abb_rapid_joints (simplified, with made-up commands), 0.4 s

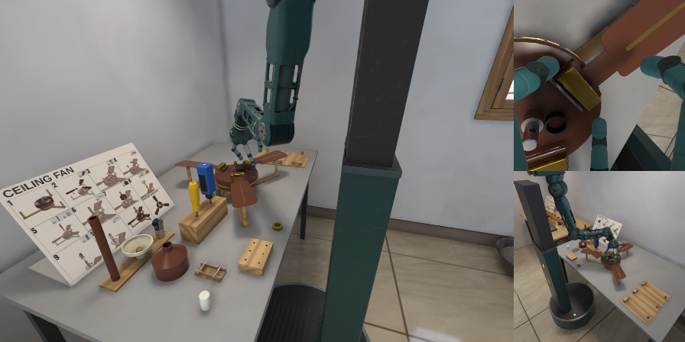R joints 48 6 97 10 -72 126, 326 -321 871, -21 -31 -93, -98 4 21, 91, tips 0 -53 153, 47 27 153, -46 27 153. Torso joints 776. Base. Camera -65 596 1249, 34 -85 -41, -93 -36 -3
MoveAbsJ [47.7,6.2,97.0,10.2,-72.3,126.1], v10, fine, tool0;
g_MoveTo 90.7;
Set_thumb [0.0,-53.3,152.7];
Set_index [46.8,27.0,152.8];
Set_middle [-46.4,26.8,153.0];
Set_torso [775.9];
Set_base [0.0,0.0,0.0];

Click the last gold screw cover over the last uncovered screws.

MoveAbsJ [49.9,6.5,97.4,14.3,-73.7,124.9], v50, fine, tool0;
g_MoveTo 79.1;
Set_thumb [0.0,-45.3,152.7];
Set_index [39.8,23.0,152.8];
Set_middle [-39.4,22.8,153.1];
